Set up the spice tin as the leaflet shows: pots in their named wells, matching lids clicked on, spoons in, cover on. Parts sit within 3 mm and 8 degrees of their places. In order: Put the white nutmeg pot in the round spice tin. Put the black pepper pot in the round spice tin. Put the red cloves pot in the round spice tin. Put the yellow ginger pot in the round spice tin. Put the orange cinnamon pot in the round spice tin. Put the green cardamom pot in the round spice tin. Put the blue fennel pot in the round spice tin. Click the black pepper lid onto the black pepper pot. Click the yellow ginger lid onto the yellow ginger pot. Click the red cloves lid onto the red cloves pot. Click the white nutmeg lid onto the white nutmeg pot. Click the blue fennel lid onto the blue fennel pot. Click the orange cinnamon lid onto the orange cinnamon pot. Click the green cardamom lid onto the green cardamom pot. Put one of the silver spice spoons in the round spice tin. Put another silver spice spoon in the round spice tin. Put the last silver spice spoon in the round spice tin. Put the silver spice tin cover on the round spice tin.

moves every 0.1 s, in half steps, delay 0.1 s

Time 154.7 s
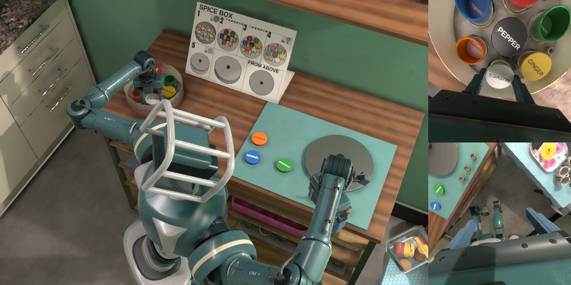C554 R561806410500600502542502409110e532758341 L422875571502600499600498503057e375822513

L500518502
hold
hold
L500514500
L500508500
L500496500
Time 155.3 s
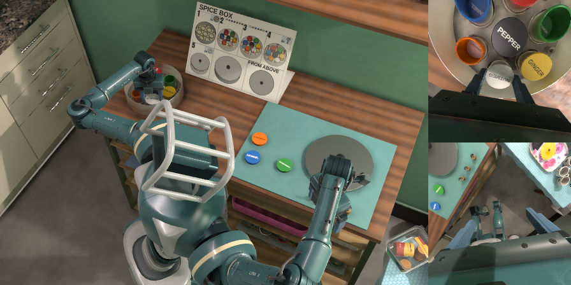C554 R561806410500600502542502409110e532758341 L422875571501600500600499503057e375822514

L500484500
L500478500
L502482500
L502490500e500506500
hold
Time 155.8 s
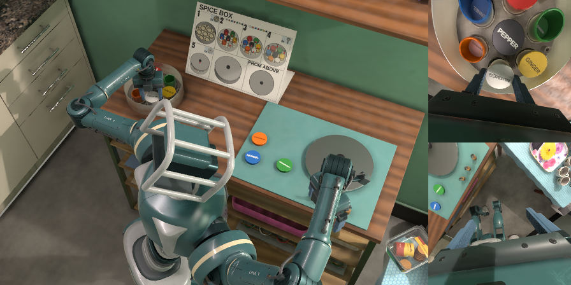C554 R561806410500600502542502409110e532758341 L422872571502600499600498503057e375822514

hold
hold
L500506500
L500510502
L500512500
L500512500
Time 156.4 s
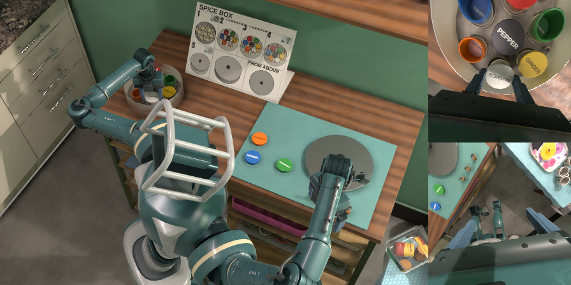C554 R561806410500600502542502409110e532758341 L422873572502600499600498503057e375822514

L500512500
L500512500
L500510500
L500508500
hold
